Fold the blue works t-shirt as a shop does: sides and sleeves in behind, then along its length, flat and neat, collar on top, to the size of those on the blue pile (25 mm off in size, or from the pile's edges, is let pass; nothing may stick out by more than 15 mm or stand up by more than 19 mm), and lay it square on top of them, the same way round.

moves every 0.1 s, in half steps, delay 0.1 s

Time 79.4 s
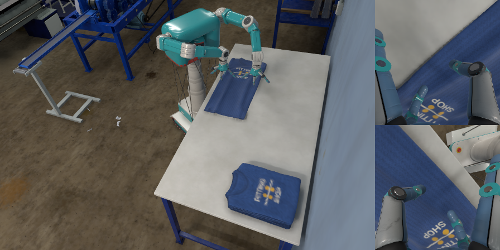C548 R529838679500600500538500593055t500465623i595500610m500534623r404500609e471755648 L587838656500600500462500407055t500534624i596500609m500466623r404500608e582762724

L499496502500500500500
hold
R499500502 L499498502
R497510501500502500500 L495510502
R495522502e504506502 L492524503
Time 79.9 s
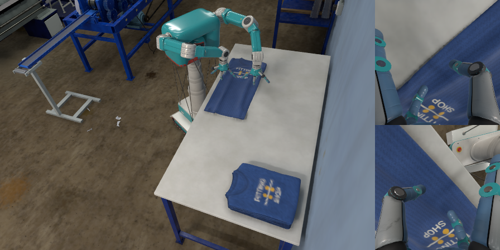C548 R530838679500600500538500593055t500465623i595500610m500534623r404500609e471755648 L587838656500600500462500407055t500534624i596500609m500466623r404500608e582762725

R493528501 L492528503
R492530503 L494528504499502502500
R492530503 L492528503
R495526502 L493526501
R497514501 L495516502
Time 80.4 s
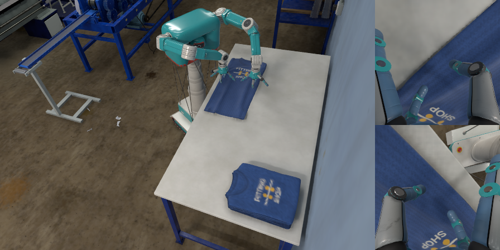C548 R528846680500600500539500592055t500465623i595500610m500534623r404500609e472759648 L585846656499600500461500408055t500534624i596500609m500466623r404500608e582766724

R497504501
hold
hold
hold
R499500502 L500500500
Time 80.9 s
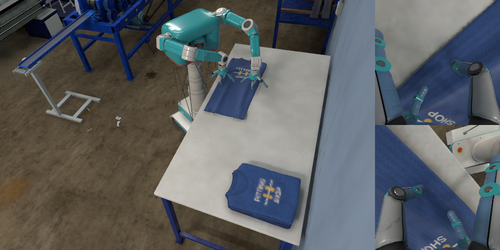C548 R528848680500600500539500592055t500465623i595500610m500534623r404500609e472760648 L584848656500600500461500408055t500534624i596500609m500466623r404500608e581768724

R499502502 L500502500
R499504502 L499504502
R499504502 L499504502
R499504502 L499504502
R497504501 L499504502
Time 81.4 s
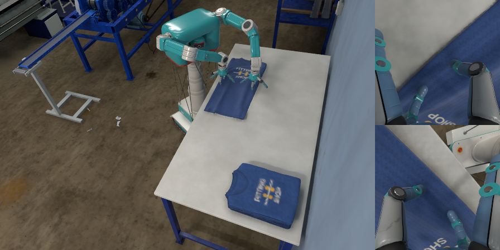C548 R528850680500600500539500592055t500465623i595500610m500534623r404500609e472761648 L584850656499600500461500408055t500534624i596500609m500466623r404500608e581769723

R498506499 L499504502
R499504502 L499506502
R499504502 L499506502
R499504502 L497504501
R499504502 L497504501
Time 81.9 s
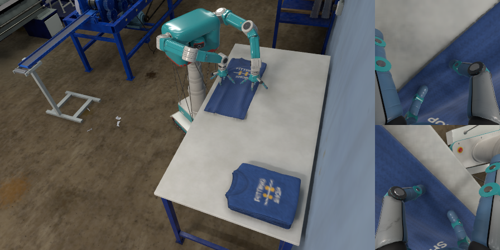C548 R528852680500600500539500592055t500465623i595500610m500534623r404500609e473762648 L585852656499600500461500408055t500534624i596500609m500466623r404500608e581770723

R499504502 L499504502
L499506502
R500504500
Rt500501501
Rm500501501 Lt500500499
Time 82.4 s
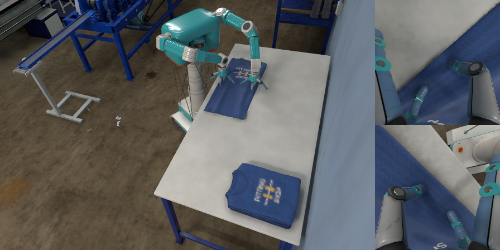C548 R528852680500600500539500592055t500465623i595500610m500534623r404500609e473763649 L584853656500600500461500408055t500534623i596500609m500466623r404500608e581771723

hold
hold
hold
hold
Rt500505500m500496501 Lt500497501m500503501
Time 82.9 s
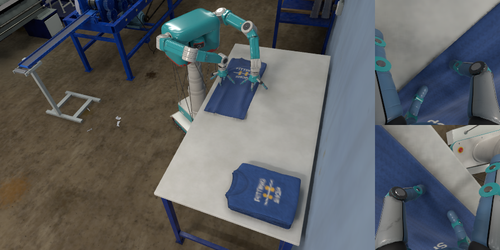C548 R528852680500600500539500592055t500466623i595500610m500534623r404500609e473763649 L584853656500600500461500408055t500534622i596500609m500466623r404500608e581771723

Rt500506500m500495500 L500504500m500504501
Rm500495500 Lt500496500m500505500
R497502501t500506500m500495500 Lt500495500m500505500
Rt500506500m500495500 Lt500495500m500505500
R500504500t500506500m500495500 Lt500495500m500505500
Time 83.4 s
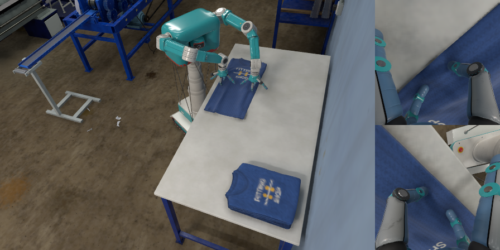C548 R528852680500600500539500592046t500471623i595500610m500530623r404500609e473763649 L584853656500600500461500408049t500531623i596500609m500469623r404500608e580771723

Rt500506500m500495500 Lt500495500
Rt500505500m500495500 Lt500495500m500504500
Rt500505500m500495500 Lt500496500m500504500
Rt500505500m500495500 Lt500496500m500504500
Rt500505500m500495500 Lt500496500m500504500
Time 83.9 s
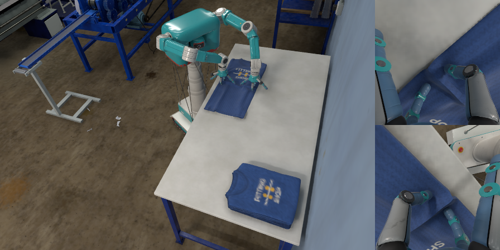C548 R528852679500600500539500592031t500480623i595500610m500524623r404500609e473763649 L584853656500600500461500408036t500524623i596500609m500474623r404500608e580771723

Rt500505500m500495500 Lt500496501
Rt500505500 Lt500496501m500503501
Rt500504500m500496500 Lt500496500m500503501
Rt500504500m500496500 Lt500495500m500504501
Rt500504500m500496500 Lt500495500m500505500
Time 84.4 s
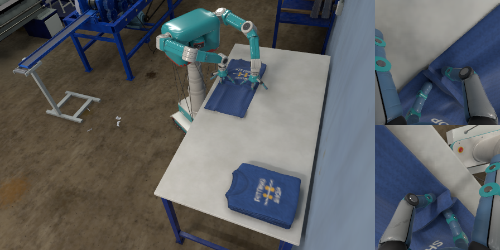C548 R528852680500600500539500592018t500487623i595500610m500519623r404500609e473763648 L584853656500600499461499408027t500518623i596500609m500478623r404500608e581771723

R497504501t500504500m500496500 Lt500495500m500505500
Rt500504500m500496500 Lt500495500m500505500
Rt500504500m500496500 L498504504t500495500m500505500
Rt500504500m500496500 Lt500495500m500505500
Rt500499500m500495500 L499504502t500495500m500505500
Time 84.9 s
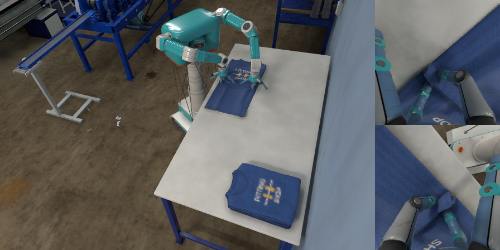C548 R528852680500600500539500592009t500492623i595500610m500515623r404500609e473763648 L584853656500600500461499408014t500510623i596500609m500483623r404500608e581771723

Rt500503498i501500499m500495498 Lt500495500m500506500
Rt500507496i499500501m500490495r502500502 Lt500495500m500504500
Rt500510495i495500504m500488494r506500505 Lt500496498m500507497r500500501
Ri493500505r507500505 Lt500491495i497500503m500513494r503500503
Rt500508496i494500505r506500505 Lt500490494i495500504m500516492r505500504
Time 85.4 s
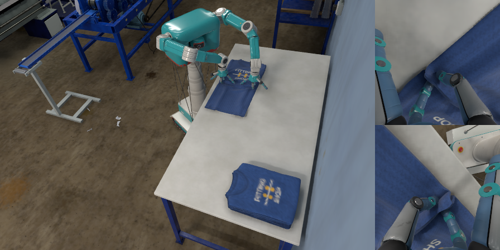C548 R528852680500600500539500592005t500494623i593500611m500513622r406500610e473763648 L584852656500600500461499408008t500506624i596500609m500485624r403500608e581771723

Ri494500504m500489495r505500504 Li495500504r507500506
Ri494500504r506500504 Li495500504r507500505
Rr505500503 Li495500504r505500503
Ri495500503 Li494500504r504500503
Ri496500502r506500503 Li494500504r506500504
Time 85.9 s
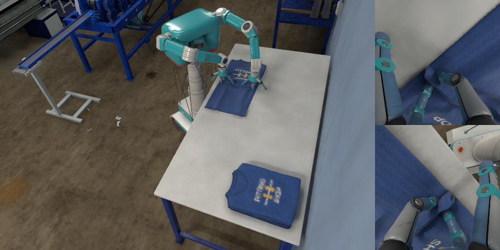C548 R528852680500600500539500592005t500494623i584500618m500513622r413500616e473763648 L584853656500600500461499408006t500506623i590500614m500486623r413500616e581771723

Li494500504
Ri497500501r506500503 Li494500503r503500502
Ri497500502r506500503 Li495500503r501500501
Ri496500502 Li496500502
Rr505500503 Li496500502r500500499
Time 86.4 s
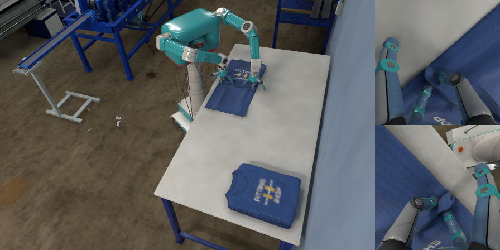C548 R528852680500600500539500592005t500494623i579500620m500513622r419500619e473763648 L584853656500600500461499408006t500506623i580500620m500486623r416500618e581771723

Ri499500500r504500502 Li497500501
Ri499500500r504500502
Li498500501
hold
Rt500509495m500488494r501500500 Lt500490494m500516492r496500498
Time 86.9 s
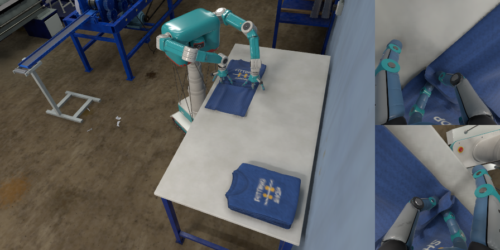C548 R528852680500600500539500592005t500494623i576500622m500513622r423500621e473763648 L584853656500600500461499408006t500505623i576500621m500486623r419500620e581771723

Rt500514491i502500499m500481488r499500500 Lt500485490i501500499m500523486r495500497
Rt500517489i501500500m500476485 Lt500481487i501500499m500527482
Rm500476485r501500500 Lr499500499
R499502502i499500500r502500501 Li499500500
R499494502t500516489 L501496503
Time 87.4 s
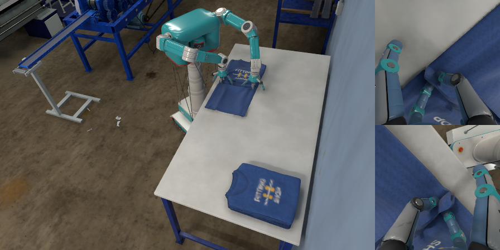C548 R528852680500600500539500592004t500495622i577500621m500512622r423500621e473763648 L584853656500600500461499408005t500505623i576500621m500487623r415500618e581771723

R499482502i499500500 L501484503r503500501
R499474502 L501474503r504500502
R497470501 L499470502r505500503
R497470501 L499470502r505500503
R499472502 L499470502r504500502
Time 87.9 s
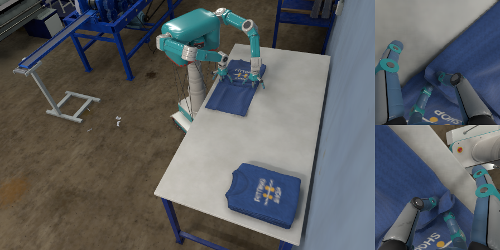C548 R528848680500600500539500592004t500495622i575500622m500512622r424500622e472760648 L584849656500600500461500408005t500505623i575500621m500487623r419500619e581768724

R499472502 L499472502r502500501
R499472502 L499472502
R497472501 L497470501r501500500
R497472501 L499472502
R499472502 L499472502r502500501
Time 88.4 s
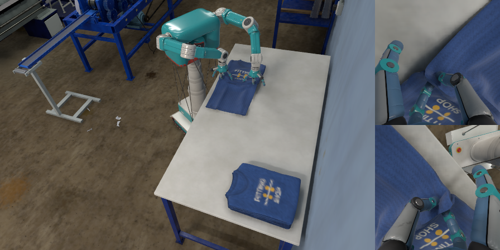C548 R528841680500600500539500592004t500495622i575500622m500512622r424500622e470756648 L584842656500600500461500408005t500505623i575500621m500487623r422500621e582764725

R499472502 L500472500r502500501
R500472500 L500472500
R500470500 L499472502501498498500
R499470502 L499472502
R498472504 L499470502
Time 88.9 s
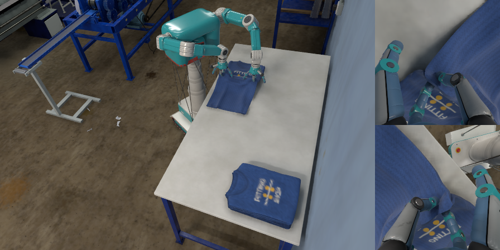C548 R528834679500600500539500592004t500495622i575500622m500512622r424500622e469751648 L584835656500600500462500408005t500505623i575500621m500487623r424500622e582760725

R499472502 L500470500
R497472501 L499472502
R497472501 L499472502
R499472502 L499472502
R499480502 L499480502
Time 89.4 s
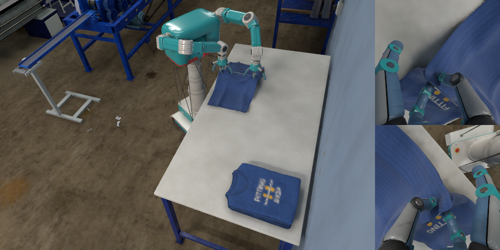C548 R528827680500600500539500592004t500495622i575500622m500512622r424500622e467747648 L585828656500600500462500407005t500505623i575500621m500487623r424500622e582756726

hold
hold
hold
hold
R499484502 L499484502
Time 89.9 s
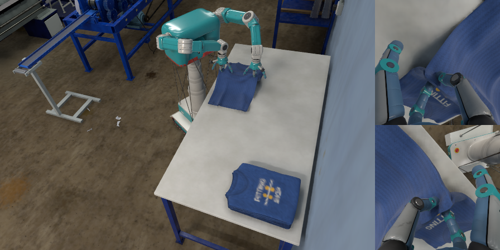C548 R528824680500600500539500592004t500495622i575500622m500512622r424500622e467746648 L585825656500600500462500407005t500505623i575500621m500487623r424500622e582755727

R499472502 L499470502
R499466502 L499464502
R499468502 L497466501
R500468500 L500466500
R500468500 L500466500
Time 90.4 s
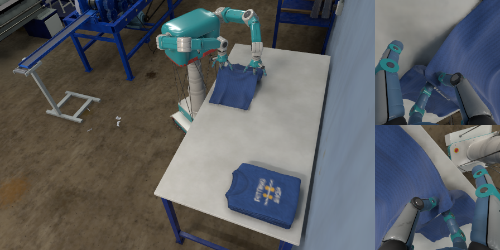C548 R528818680500600500539500592004t500495622i575500622m500512622r424500622e465743649 L585819656500600500462500407005t500505623i575500621m500487623r424500622e582752727

R499466502500498500500 L499466502
R499466502 L499466502
R499468502 L499466502
R499468502 L497466501
R499468502 L497466501
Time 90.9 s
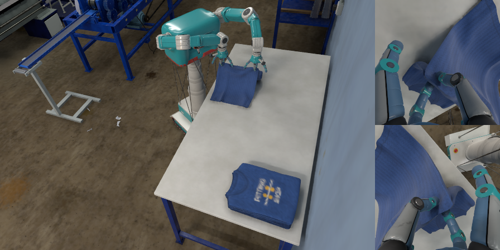C548 R528810680500600500538500593004t500495622i575500622m500512622r424500622e464740649 L585811656500600500462500407005t500505623i575500621m500487623r424500622e581748728

R499468502 L499468502
R499466502 L499466502
R500466500 L499466502
R499468502 L497466501
R497468501 L499466502
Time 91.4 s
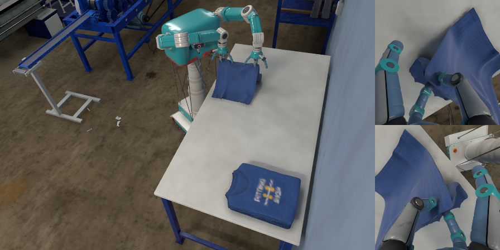C548 R528802679500600500538500593004t500495622i575500622m500512622r424500622e462736650 L585802656500600500462500407005t500505623i575500621m500487623r424500622e580745728

R497468501 L499466502
R499466502 L499466502
R499466502 L497466501500502500500
R499468502 L497468501
R497470501 L499470502
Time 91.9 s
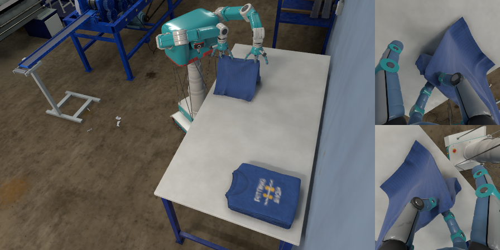C548 R528793680500600500538500593004t500495622i575500622m500512622r424500622e461732652 L585794656500600500462500408005t500505623i575500621m500487623r424500622e578742728

R497472503 L497470503
R497472503 L497472503
R497472503 L497472503
R497474503 L497474503
R497474503 L497474503
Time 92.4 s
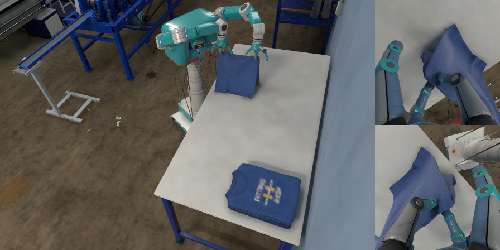C548 R527786680500600500538500593004t500495622i575500622m500512622r424500622e460730653 L584787656500600500461500408005t500505623i575500621m500487623r424500622e576740728

R497472501 L497472503
R497472501 L495472502
R497474503 L495472502
R496474505 L497474503
R497472503 L497472503
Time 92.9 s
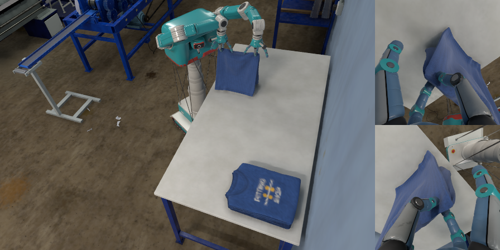C548 R527780680500600500538500593004t500495622i575500622m500512622r424500622e459727654 L583780656500600500461500408005t500505623i575500621m500487623r424500622e573738727

R497472503 L497472503
R495474502 L497472503
R497474503 L497472503
R497472503 L497472503
R497472503 L497474503
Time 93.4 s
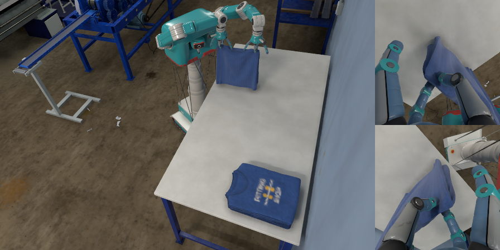C548 R526773680500600500538500593004t500495622i575500622m500512622r424500622e458724656 L583774657500600500461500408005t500505623i575500621m500487623r424500622e570736726

R497472503 L497474503
R497476503 L497474501
R497484501 L497482501
hold
hold
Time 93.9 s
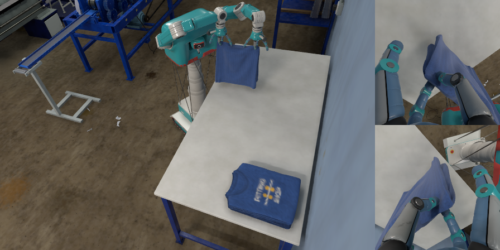C548 R526768680500600500538500593004t500495622i575500622m500512622r424500622e457722657 L582768657500600500461500408005t500505623i575500621m500487623r424500622e566736724

hold
hold
hold
hold
hold
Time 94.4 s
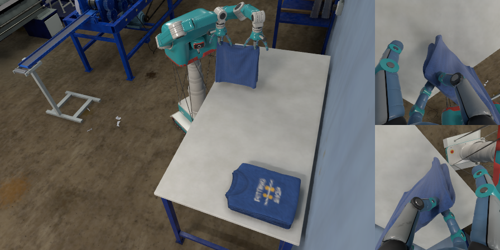C548 R526768680500600500538500593004t500495622i575500622m500512622r424500622e457722657 L582768657500600500461500408005t500505623i575500621m500487623r424500622e566736724

R498492504 L498492504
R498480504e497482501 L497478503e501482503
R498464504e497466501 L497460501e498470499
R497450503e497456501 L497448501e493464495
R497446501e499456502 L499446502e483468489
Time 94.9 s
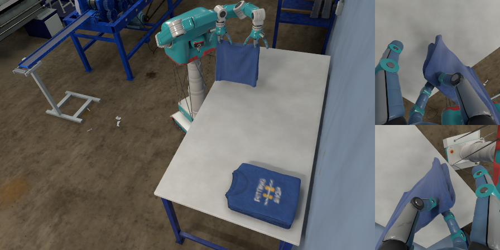C548 R526763680500600500538500593004t500495622i575500622m500512622r424500622e457718657 L582763657500600500461500408005t500505623i575500621m500487623r424500622e566732724

R500446500e499458502 L500446500e472470484
R499450502e499460502 L498452499e475468488
R499462502e499462497 L497462501501500498500e502462501
R499480502e499478497 L499478502e511476505
Re499494497 Le504494502
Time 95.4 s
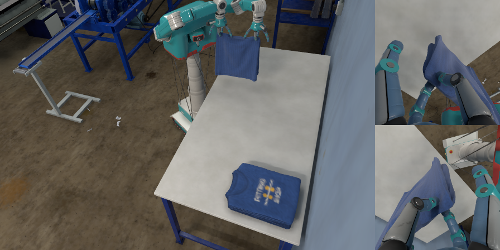C548 R525751680500600500538500593004t500495622i575500622m500512622r424500622e457707658 L582751657500600500462500408005t500505623i575500621m500487623r424500622e562723722

hold
hold
hold
R498494504
L499496502
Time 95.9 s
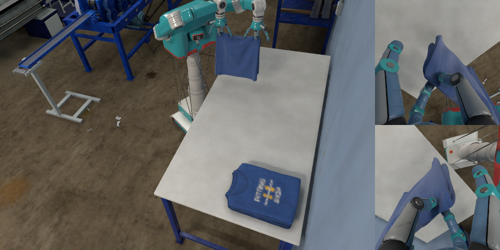C548 R526750680500600500538500593004t500495622i575500622m500512622r424500622e457706657 L582750657500600500462500408005t500505623i575500621m500487623r424500622e562722722

hold
hold
hold
hold
hold
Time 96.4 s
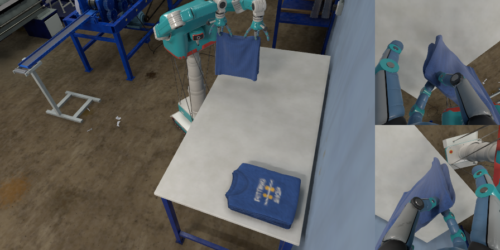C548 R526750680500600500538500593004t500495622i575500622m500512622r424500622e457706658 L582750657500600500462500408005t500505623i575500621m500487623r424500622e562722722

hold
hold
hold
B500500497
B500500491
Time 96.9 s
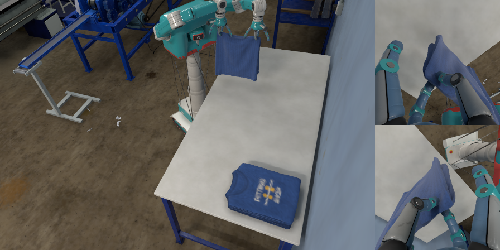C548 R526750680500600500538500593004t500495622i575500622m500512622r424500622e457706658 L582750657500600500462500408005t500505623i575500621m500487623r424500622e562722722

B500500481
B500500471
R495496502 L495496502 B500499463
B500497456
L498498499 B500496450
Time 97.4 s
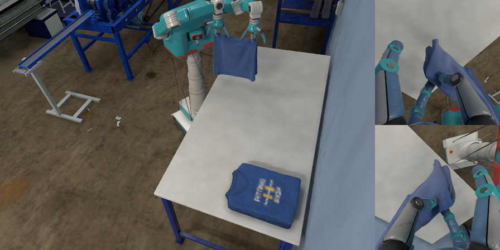C548 R520750677500600500545500589004t500495622i575500622m500512622r424500622e450706659 L575750649500600500454500411005t500505623i575500621m500487623r424500622e560722715

B500494443
Le486504497 B500492438
R497496501 L497496501 B500490433
B500487429
L498496499 B501485427
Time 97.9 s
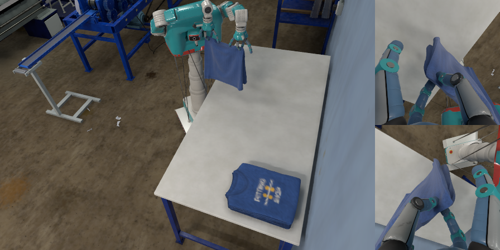C548 R503750669500600500564500577004t500495622i575500622m500512622r424500622e431706668 L550751630500600500436500423005t500505623i575500621m500487623r424500622e548723697

B501482426
L498496499500502500500 B500479428
R500496500500502500500 B500476429
R501496503 B500473427
L497496501 B500470432
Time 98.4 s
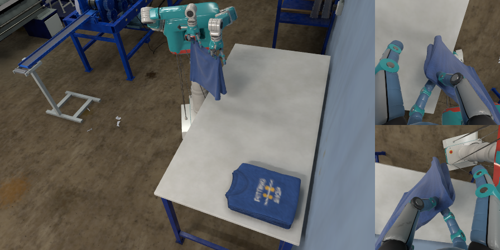C548 R479750664500600500584500554004t500495622i575500622m500512622r424500622e410706684 L512750612500600500415500447004t500505623i575500621m500487623r424500622e529723677

B499467439
B499464443
R501496503 B499461448
B499458457
Le510498497 B498455465
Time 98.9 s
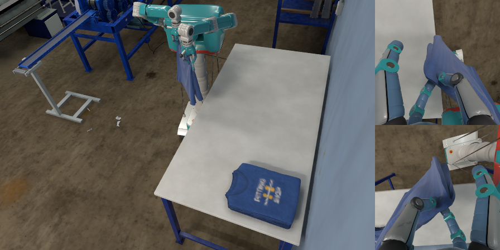C548 R455750664500600500596500527003t500495622i575500622m500512622r424500622e395706704 L471750605500600500404500474004t500505623i575500621m500487623r424500622e507723663

L504496502 B498453475
B497451479
B496449484
B496448483
B497448479
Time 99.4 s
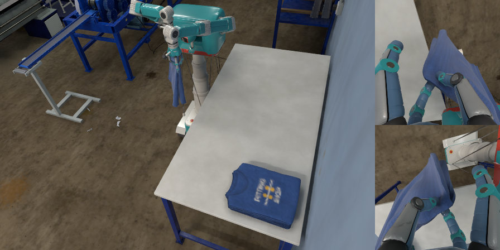C548 R445750666500600500599500515003t500495622i575500622m500512622r424500622e390706712 L454751605501600500401501485004t500505623i575500621m500487623r424500622e498723657

hold
B501447493
B506447496
L499498502500500500500 B512446512
R500500496 B516445522
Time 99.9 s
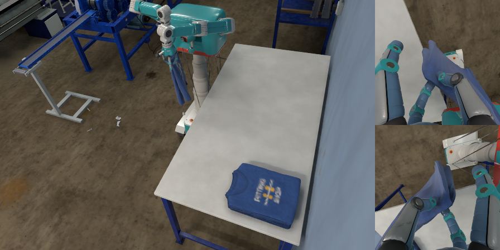C548 R440750668500600500600500508003t500495622i575500622m500512622r424500622e388706718 L444750607500600500400500493004t500505623i575500621m500487623r424500622e491723655

R505496498500498500500 B520446522
B525446523
L498496504500500500500 B529446523
B533447523
B537448523
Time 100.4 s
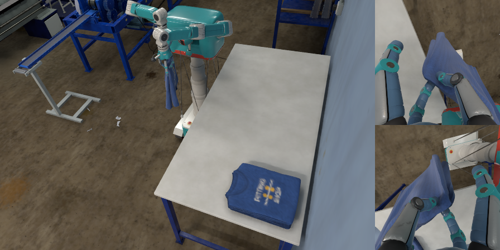C548 R434750658500600500600500509003t500495622i575500622m500512622r424500622e383706709 L439750597500600500400500492004t500505623i575500621m500487623r424500622e487723645

B542448523
B545449523
B549450523
B552451523
B555452523
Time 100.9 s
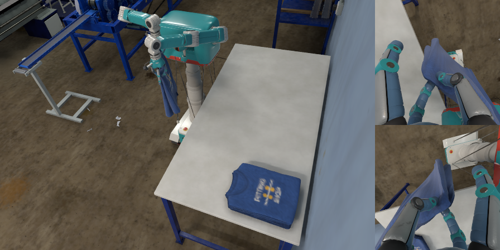C548 R424750640500600500600500509003t500495622i575500622m500512622r424500622e373706690 L429750578500600500400500492004t500505623i575500621m500487623r424500622e477723626

B558453523
B561454523
B562455523
B565456523
R503496503 B568457523
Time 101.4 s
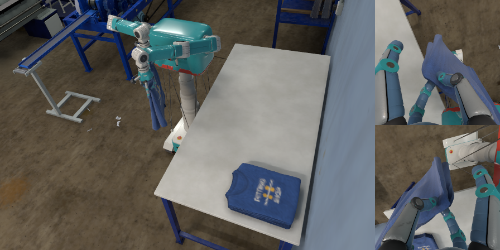C548 R410750613500600500600500509003t500495622i575500622m500512622r424500622e359706663 L415751551500600500400500492004t500505623i575500621m500487623r424500622e463723599

B570459523
B572460523
B573461523
B574462524
B576464524
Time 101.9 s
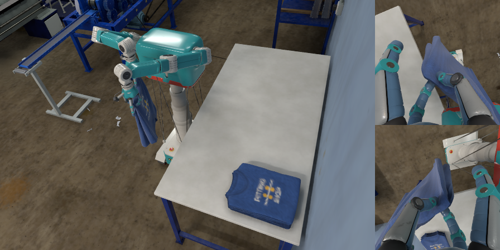C548 R393750580500600500600500508003t500495622i575500622m500512622r424500622e341706631 L398751519500600500400500492004t500505623i575500621m500487623r424500622e446723567

B577465524
B577466524
B578468524
B577469524
B578470524
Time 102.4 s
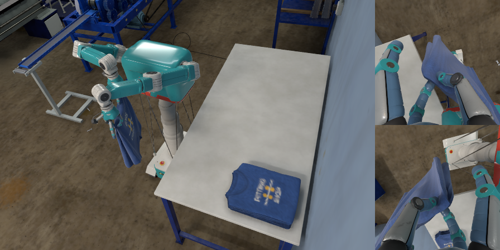C548 R374750544500600500600500508003t500495622i575500622m500512622r424500622e322706595 L379751483500600500400500492004t500505623i575500621m500487623r424500622e427723531

L503496503 B578472524
B577473524
B578475524
B576476524
B575477524
